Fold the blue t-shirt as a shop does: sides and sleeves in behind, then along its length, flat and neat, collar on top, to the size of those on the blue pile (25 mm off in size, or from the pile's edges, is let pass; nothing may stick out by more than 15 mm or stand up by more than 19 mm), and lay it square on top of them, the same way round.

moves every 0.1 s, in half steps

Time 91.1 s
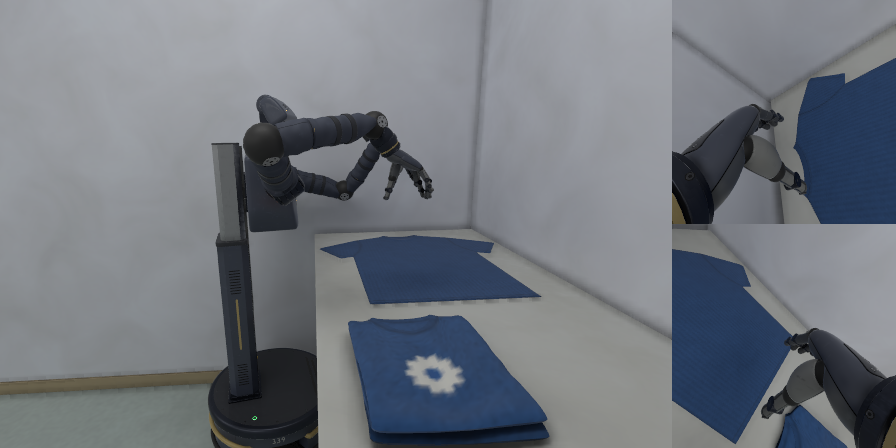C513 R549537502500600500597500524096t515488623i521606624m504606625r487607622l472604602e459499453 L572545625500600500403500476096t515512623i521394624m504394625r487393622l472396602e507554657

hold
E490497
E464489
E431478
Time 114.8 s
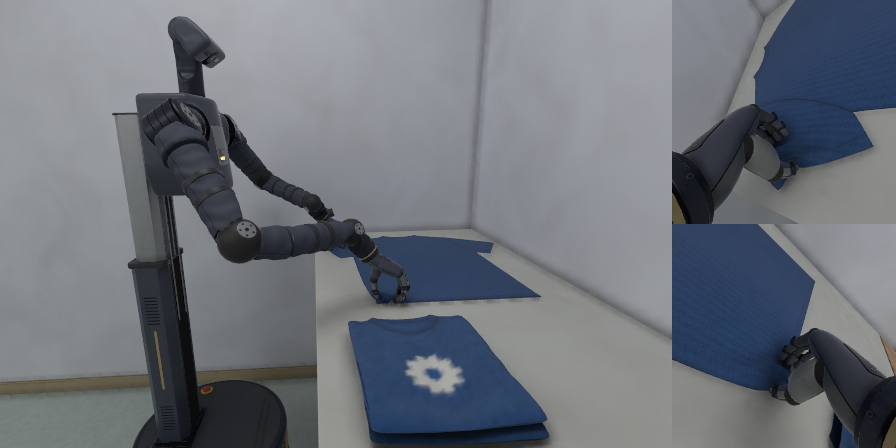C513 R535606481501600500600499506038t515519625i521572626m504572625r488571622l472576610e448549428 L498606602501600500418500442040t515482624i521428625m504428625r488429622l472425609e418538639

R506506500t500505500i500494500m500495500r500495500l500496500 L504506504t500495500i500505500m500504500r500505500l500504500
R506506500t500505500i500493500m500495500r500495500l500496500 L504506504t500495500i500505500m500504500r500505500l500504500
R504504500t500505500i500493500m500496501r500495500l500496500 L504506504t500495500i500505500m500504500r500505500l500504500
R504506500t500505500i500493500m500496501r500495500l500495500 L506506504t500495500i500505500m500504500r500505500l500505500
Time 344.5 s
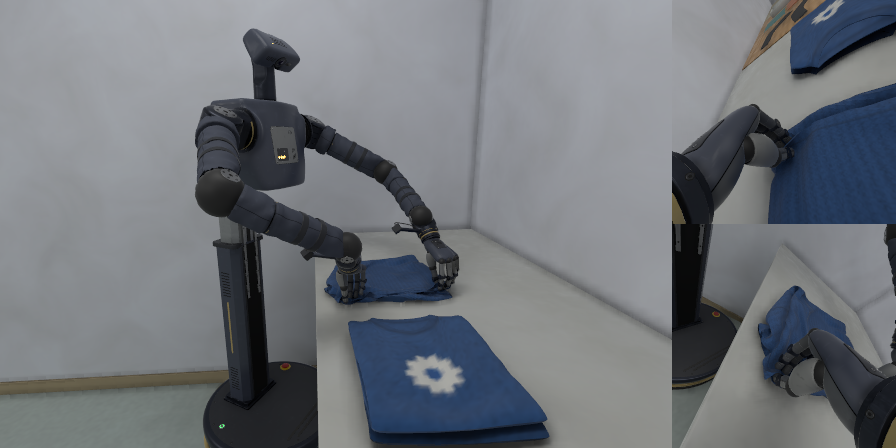C513 R505605480501599510511490599003t515535624i521553626m504552626r487554622l472551610e442522421 L574603492505599487464514592003t515463626i521444626m504447627r487449622l472449610e547529593

Rt500505500i500494499m500494499r500494500 Lt500495498i500507499
Rt500506500m500495499r500495500l500499500 L500502500i500508498m501504498
Rt500508499i500496499 Lt501486496m501506497r500501500
Rt501511497i500495498m500496498 Lt503471489i499513494m501509495
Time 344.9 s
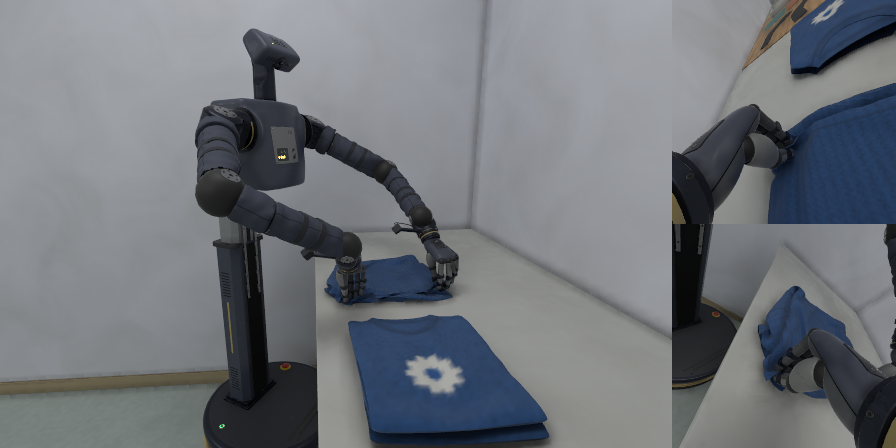C513 R505605480502599510511489599000t515536626i521550625m504549626r487548622l473549609e442522421 L574603492505599487464514592002t515464626i522448626m504449627r487453621l472451610e547529593

Rt503526490i499487494m501492496 Lt505459481i498520491m501513493
Rt505537481i497480490m501489494 Lt505456477i497522489m501515492
Rt505539479i495479490m501489494
hold
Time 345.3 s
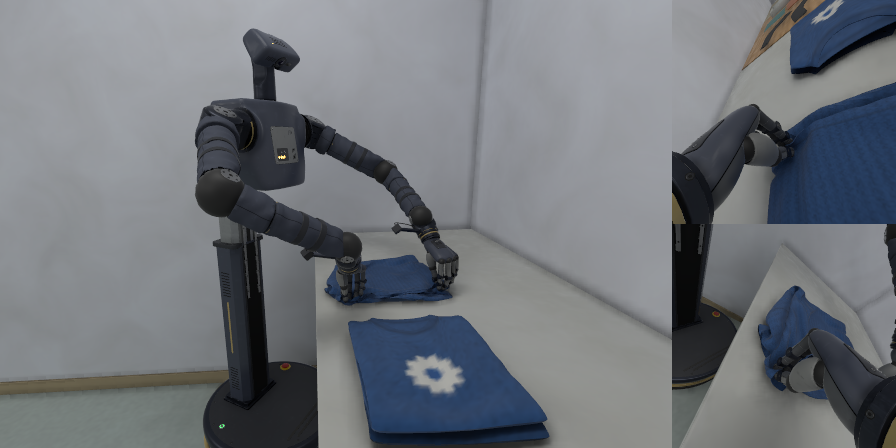C513 R505605480502599510511490599000t515540624i522548625m507548626r487547621l473549609e442522421 L574603492505599487464513592000t515462626i521448626m507448628r487453622l472451610e547529593

R500498500 L500498500
R499490503i496479489 L501490502
R498480505 L502480504
R499472507 L503472505
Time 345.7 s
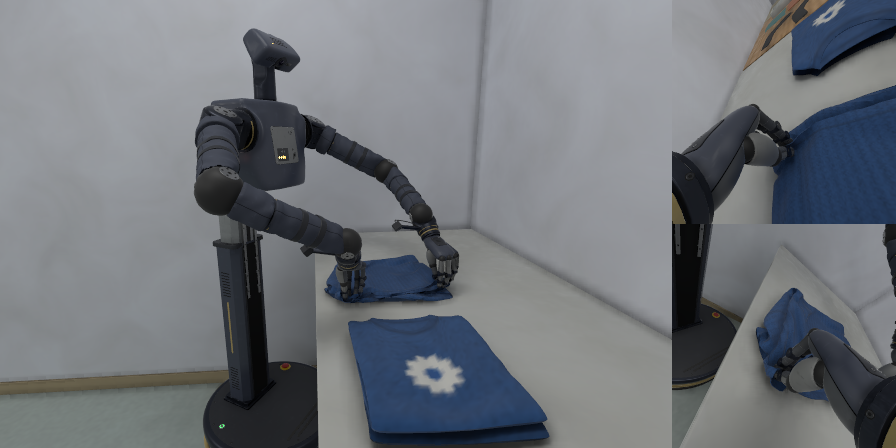C513 R504602480501599510511490599000t516540624i522548625m507548626r487547622l473549609e442521420 L574600493505599488464513592000t515462626i521447626m507447628r487453622l472451610e547528594

R500464509 L501468506
R498460510e502476490 L501466506e510478515
R498460510 L502466508e510478515
R501462511 L503466505e507480514
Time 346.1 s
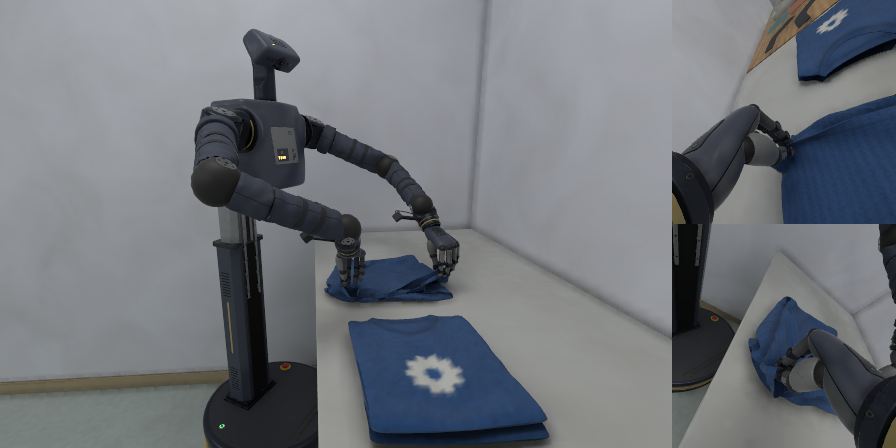C513 R504594482501599510512490599000t516540624i522548625m507548626r487547622l473549609e442516418 L575593495505599487464514592000t515462626i521447626m507447628r487453622l472451610e549524597

R500466509 L501470506e505484513
R497472508 L500474504e504486512
R498480505 L500482504e504490507
R499490503 L501490502
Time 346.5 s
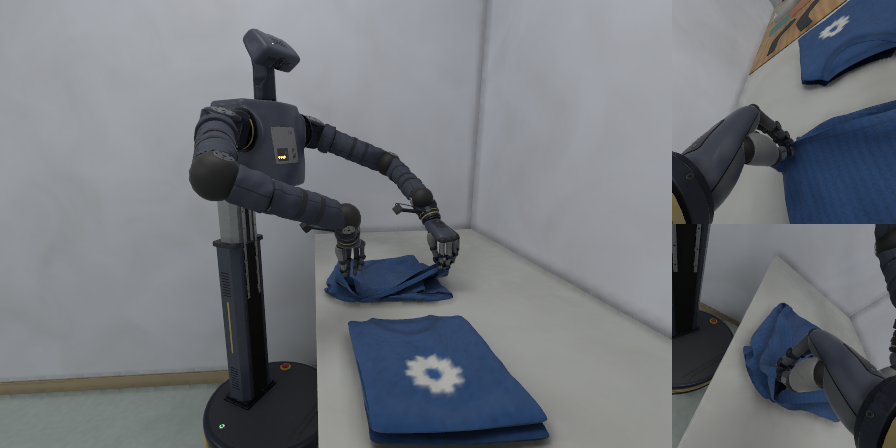C513 R504588484501599510511490599000t516540624i522548625m507548626r487547622l473549609e442513417 L575588496505599487464514592000t515462626i521447626m507447628r487453622l472451610e550521599

hold
hold
hold
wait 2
R499488512500498500500 L502486508
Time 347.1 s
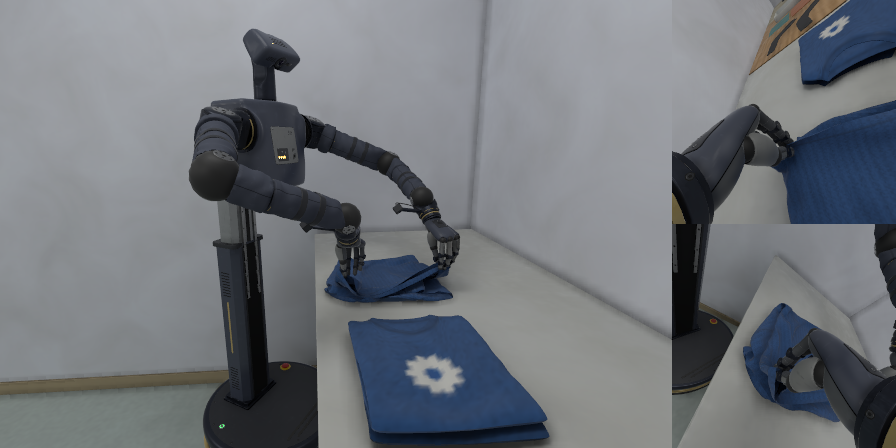C513 R504588484501599510511490599000t516540624i522548625m507548626r487547622l473549609e442513417 L575588496505599487464513592000t515462626i521447626m507447628r487453622l472451610e550521599

R498474522 L506470515500498500500
R498464530500498500500 L507460521
R495460534500496500500 L507458526503498501500
R495456539 L507454530503496501500
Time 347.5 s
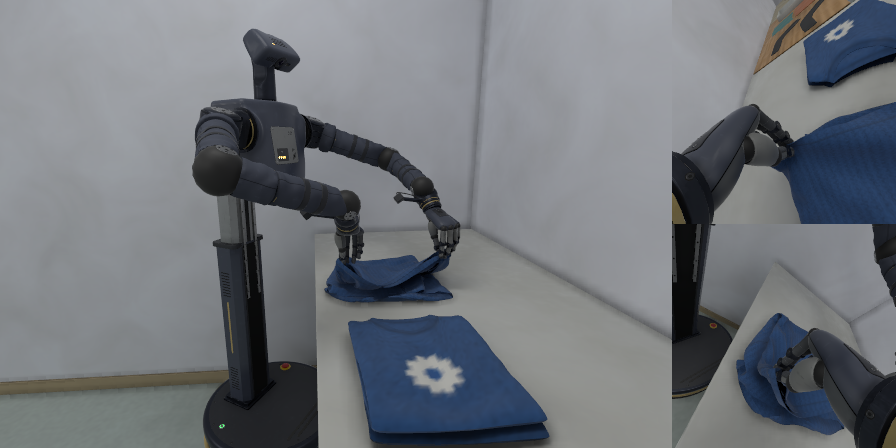C513 R503580491501599510509490599000t516540624i522548625m507548626r487547622l473549609e444511417 L577579501505599488462513592000t515462626i521447626m507447628r487453622l472451610e551517604

R495452543500496500500 L509450534503496501500
R496450549498494501500 L509450538504496503500
R496450552e535474507 L511446542
R496450556500496500500 L508448545503496501500
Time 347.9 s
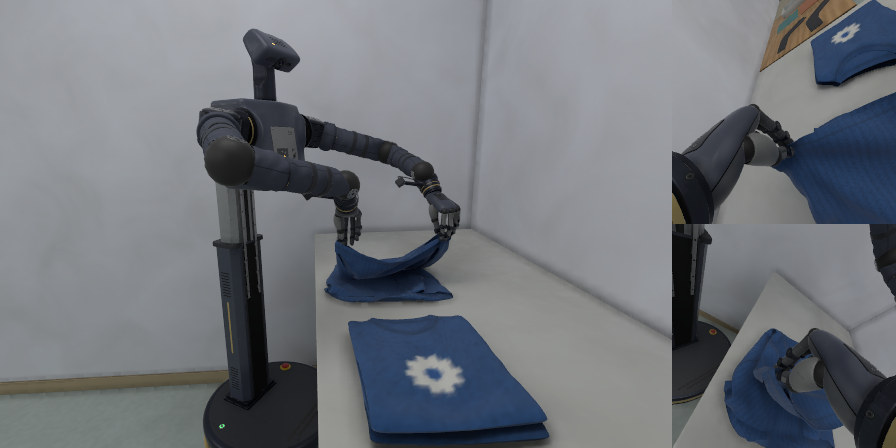C513 R503570501500600509506491599000t516540624i522548625m507548626r487547622l473549609e449507418 L579568509504599490459511591000t515462626i521447626m507447628r487453622l472451610e552510612

R495450559500494500500 L507448548503496501500e497460542
R494450562500494500500 L507452553504496503500e493464547
R494452562500494500500 L506454555501494502500e487472549
R495456564500494500500 L505458558501494502500
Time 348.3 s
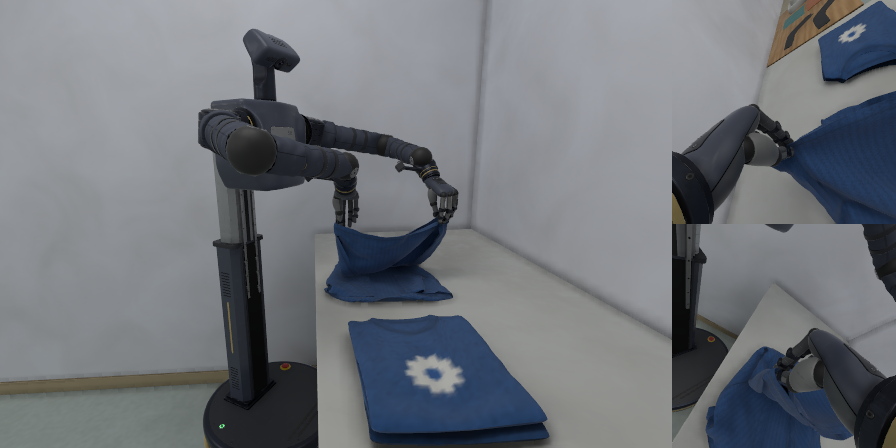C513 R502559514500600509502491600000t515540624i522548625m507548626r487547622l473549609e459502421 L580558521504600492455509589000t515462626i521447626m507447628r487453622l472451610e550503623

R496458565500494500500 L506458560501494502500
R496460565 L505462561500494500500
R495464564500496500500 L504466559500494500500
R494468562500494500500e550480535 L503468557
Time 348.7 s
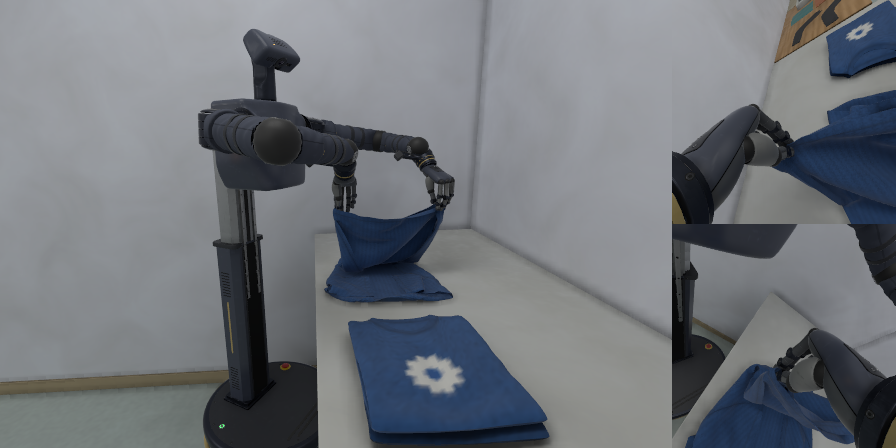C513 R501551528500600508498492600000t515540624i522548625m507548626r487547622l473549609e470498428 L581550534504600492452509587000t515462626i521447626m507447628r487453622l472451610e545499634

R497470558e548474536 L502472555500496500500
R496474554502496499500 L503478553500496500500e474482541
R496478549 L501482549501496502500e476484533
R497480542500496500500 L502482542502496499500
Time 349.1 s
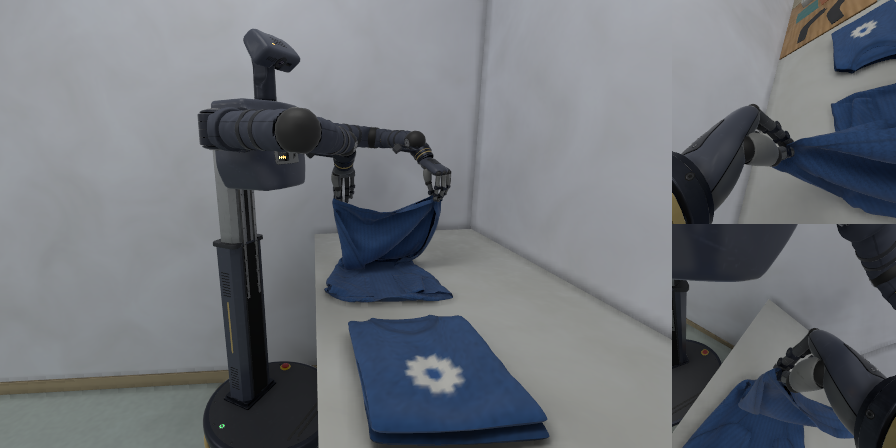C513 R500546540500600509495491600000t515540624i522548625m507548626r487547622l473549609e480493435 L582545545504600492449509586000t515462626i521447626m507447628r487453622l472451610e539495643

R496486536 L501490536
R498490522 L500492522500498500500
hold
hold
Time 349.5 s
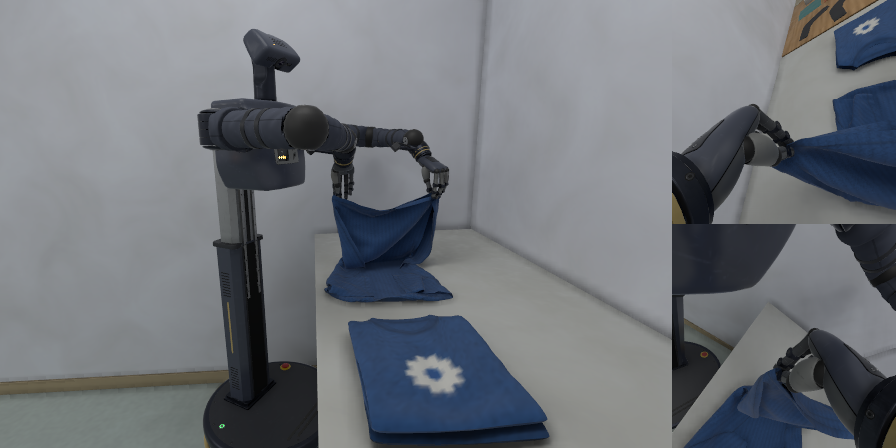C513 R500544544499600508494492599000t515540624i522548625m507548626r487547622l473549609e484491439 L582544549505600492448509585000t515462626i521447626m507447628r487453622l472451610e536494647

hold
hold
L500500500
hold
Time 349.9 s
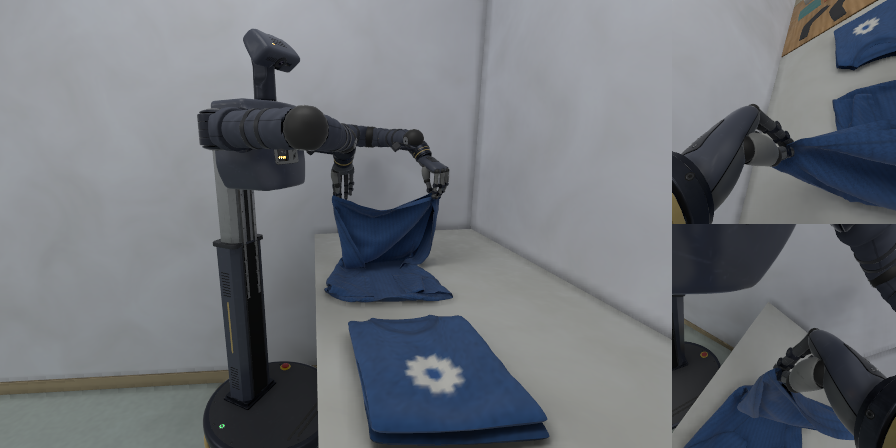C513 R500544544500600508494492599000t515540624i522548625m507548626r487547622l473549609e483492439 L582544549505600492448509585000t515462626i521447626m507447628r487453622l472451610e536495647

hold
hold
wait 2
R500500500
L499500498 B500500502
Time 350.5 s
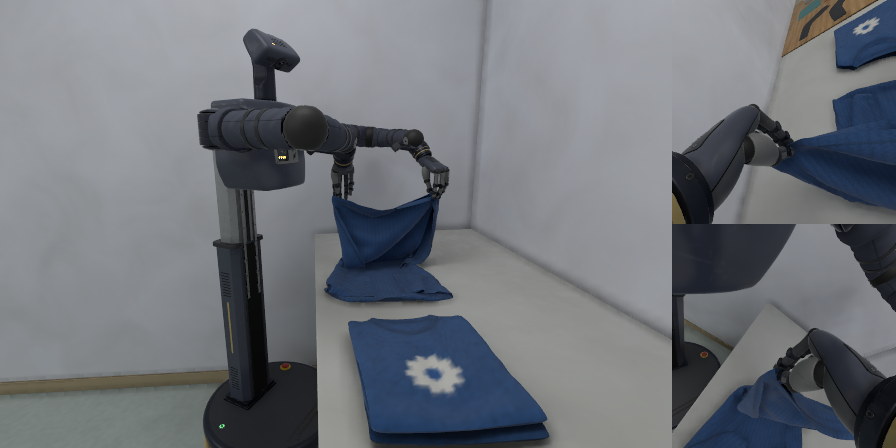C513 R500544544500600508494491599000t515540624i522548625m507548626r487547622l473549609e483492439 L582544549505600492448509585000t515462626i521447626m507447628r487453622l472451610e536495647

R499500498 L500500496 B500500504
R500500496 L499500494500502500500 B500500506
R500500496500502500500 L501498493 B500500508
R500500496 L499498489500502500500 B500500510
